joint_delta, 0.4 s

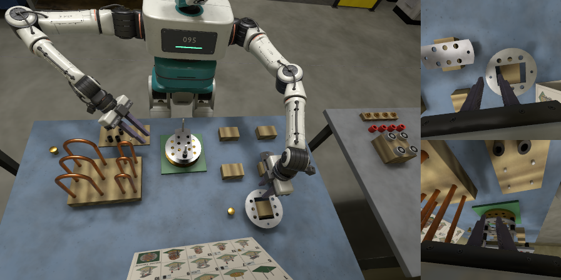R joints 110 79 -125 128 103 -35 -29, 406 -176 105, 30 63 -72, -91 42 -1, 27. L joints 96 21 -112 38 109 -82 -73, 638 279 82, 0 0 -100, 100 4 0, 37. Torso joints 328. Base. Camera 898 -77 872, -52 18 -84, 11 98 15

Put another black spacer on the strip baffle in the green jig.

R548451529442464154387500 B500500500
